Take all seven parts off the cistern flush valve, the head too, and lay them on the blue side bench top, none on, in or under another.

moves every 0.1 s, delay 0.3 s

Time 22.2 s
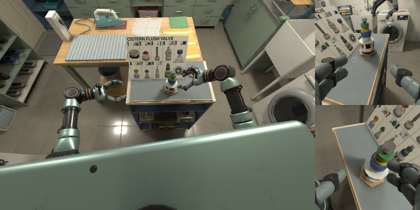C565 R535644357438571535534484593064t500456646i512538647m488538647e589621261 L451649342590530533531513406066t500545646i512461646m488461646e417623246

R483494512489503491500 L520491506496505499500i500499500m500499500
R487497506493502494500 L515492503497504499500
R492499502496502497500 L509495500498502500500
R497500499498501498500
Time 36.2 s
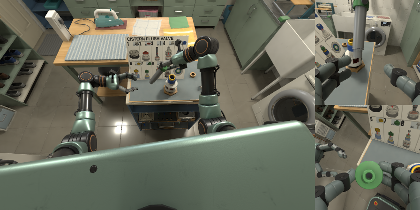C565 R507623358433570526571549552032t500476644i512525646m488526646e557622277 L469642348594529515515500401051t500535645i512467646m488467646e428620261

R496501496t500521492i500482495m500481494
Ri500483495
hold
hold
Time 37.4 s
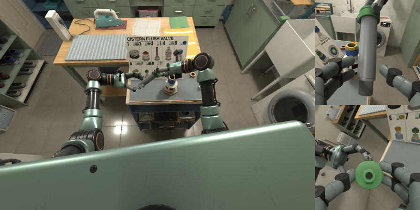C565 R500626353419554524558565549033t500476644i512525646m488526646e559626266 L479642350595529514515500401038t500527645i512472646m488472646e435620263

Lt500503501i500499501m500499501
Lt500498500i500502500m500502500
Lt500484495i500512497m500512497
Lt500472488i500522492m500522492
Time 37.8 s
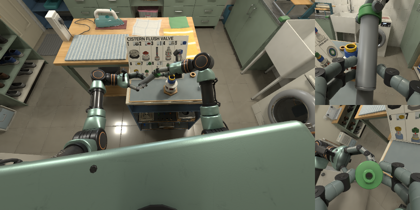C565 R500625353419554524558565549033t500476644i512525646m488526646e560626267 L482642351595529514515500401029t500523644i512477646m488477646e438620264

Lt500471486i500524491m500523491
Rt500522492i500481494m500480494 Lt500471485i500525490m500524490
Rt500525490i500479493m500477493
Rt500528487i500476491m500475491 Li500525490
Rt500530487i500475491m500474491
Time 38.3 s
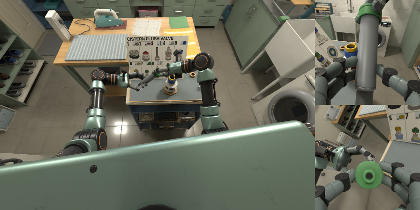C565 R500626353419554524558565549033t500476644i512525646m488526646e559626266 L482642351595529514515500401024t500520644i512478646m488479646e438620263

Rt500529487i500476491
hold
R502498499501499500500 L499500499
R503496499 L497502498
R504495499 L496503498500500500500
R505493499 L494505498
R506491500 L492506497
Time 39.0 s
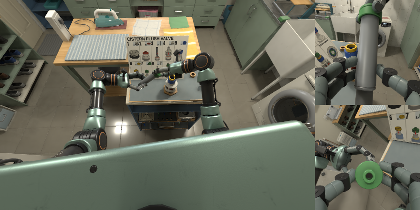C565 R501626353419554523558565550032t500476644i512525646m488526646e560626267 L482642351595529514515500401024t500520644i512478646m488479646e438620263

R506491500 L492507497
R504496499t500526490i500479493m500477492 L496502498
Rt500520493i500484495m500482494
Rt500519493
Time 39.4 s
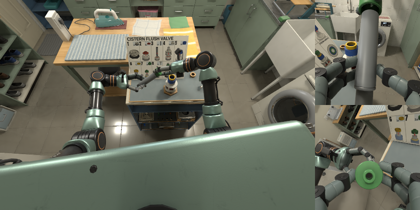C565 R502623353419554524558565550032t500476644i512525646m488526647e562625268 L480645350595529514515500401023t500519644i512478646m488479645e436620263

hold
R501499499500501500500t500520493 L500500500
R507499503500502498500 L495504503500500502500
R515501509499504495500 L489509506499499505500
R526503518498508491500 L481517511498498508500
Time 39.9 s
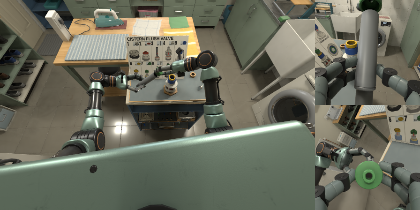C565 R503623353419554524558565550033t500475645i512525646m488526646e563625268 L479645350595529514515500401023t500519644i512478646m488479645e436620263

R536504524497511488500 L476525514497498511500
R544506530497513485500 L476531515497497516500
R549508533497514484500 L481536512496495521500
R549513533497515483500t500522492i500483495m500481494 L489539507494494525500
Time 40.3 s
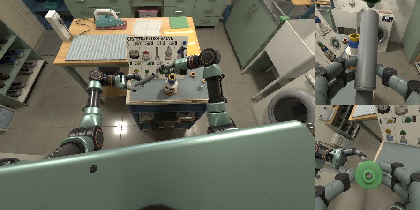C565 R510624358425560528565561545033t500475645i512525646m488526646e567624271 L475650353592536515516499401023t500519644i512478646m488479645e433618267

R548519531496516482500t500525490i500481493m500479492 L495540503494494527500
R543529528496517481500t500527488i500478492m500476491 L499541501494494529500
R538539526496517480500t500528488i500477492m500475491 L501541499494494528500
R528549521497516481500t500529487 L502537499496495520500
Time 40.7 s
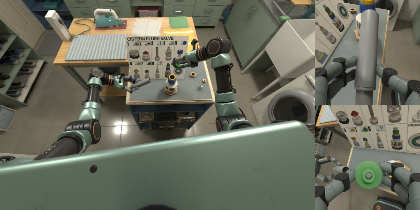C565 R530629372447576538585545527033t500475645i512525646m488526646e574619279 L466666358577561516522498403023t500519644i512478646m488479645e433614271

R520555515497514483500 L500532499498497512500
R510560508497513484500 L499523499
R503561504498512486500 L499513498
R499562500498511487500 L499505498
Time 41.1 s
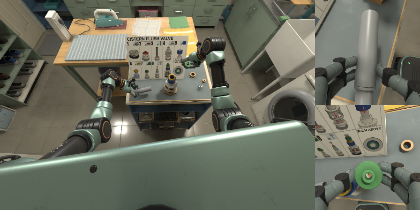C565 R547645384480589541598521503032t500476645i512524646m488526646e569617284 L465685359549586515531500405023t500519644i512478646m488479645e442614273

R497559498498509489500
R496553497499507491500
R497541498500506493500
R497529498500504495500
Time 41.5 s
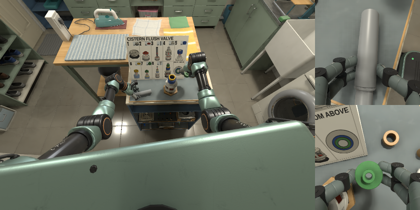C565 R552672387506592538599500484032t500476645i512525646m488526646e558618285 L465692359545588515532500405023t500519644i512478646m488479646e443612275

R498517498
R498508498t500526489i500480493m500477492
R499501497500500500500t500520493i500485495m500482494
hold
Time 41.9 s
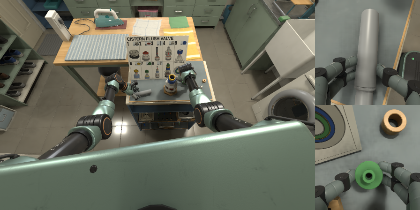C565 R552691387520591535596489475032t500476645i512525646m488526646e552614290 L465692359545588515532501405023t500519644i512478646m488479646e443612275

Ri500484495
R499500499t500516495i500488497m500486496 L500499499t500478490i500520493m500519493
R500501499t500505499i500496499m500495499 Lt500492497i500507498m500507498
R500502499t500499500i500501500m500501500 L500500499t500501500i500499500m500499500
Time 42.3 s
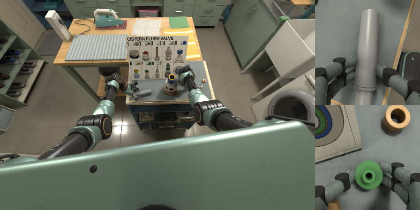C565 R551693387520591536596489475033t500476645i512525646m488526646e551613291 L465692359545588515532501405023t500519644i512478646m488479646e443612276

Rt500497500i500501500m500501500 Lt500502500i500498500m500498500
Rt500496500i500502500m500502500 Lt500502500i500497500m500497500
R500500498t500494501i500503500m500503500 L500498499t500503500i500496500m500496500
R500497498t500489502i500506500m500506500 L500496499t500509501i500493500m500493500
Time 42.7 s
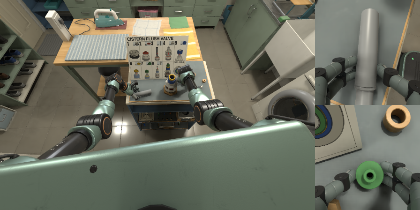C565 R551693387520591536596489475035t500476644i512528646m488529647e551613292 L465692360545588515532501405027t500521644i512477646m488478646e443612276

R499491498t500487502 L500491498
R499483499499499500500t500489501i500503500m500502500 L500484498
R500470499498496500500i500503500m500502500 L498473496t500503501
R501458499497492500500t500499500 L494466493m500499501
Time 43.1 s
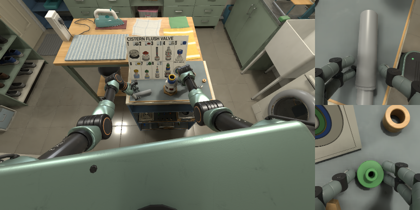C565 R551692386520591535596489475046t500469645i512532646m488533647e551613291 L465691359545588515532501405039t500528645i512471646m488472646e443612275

R501447499494485501500t500501500 L488463488
R500442498491478501500 L482464484
R493440496489473502500 L479465482499500500500i500500501
R482444491488470502500 L477467481
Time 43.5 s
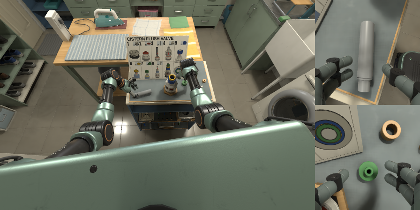C565 R551679386516593533598488484056t500462645i512535646m488535647e553615288 L464680358544588516532501405046t500532646i512469646m488469647e444616270

R468461484488471502500 L478470481
R456478477489473502500 L480472483
R455490476491477501500 L484478487
R460497479492482501500 L489486490
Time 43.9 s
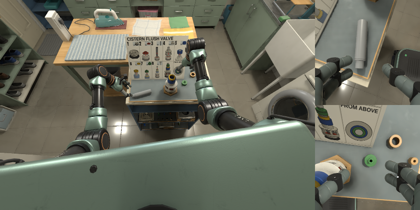C565 R546655384503597522596491526056t500463645i512536646m488536647e555613292 L454665350544588515532501405046t500532646i512468647m488469647e440620263

R472500485495488501500 L496493495
R482500490497492501500
R493500494
R499499497499499500500
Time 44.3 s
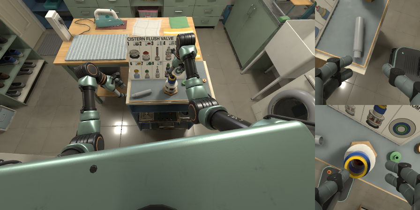C565 R528652374496599509583499555056t500463645i512536646m488536647e546611293 L449657345544588515532500405046t500532646i512468647m488469647e435622259

hold
hold
R499506499
R498513500t500504500i500496500m500496500
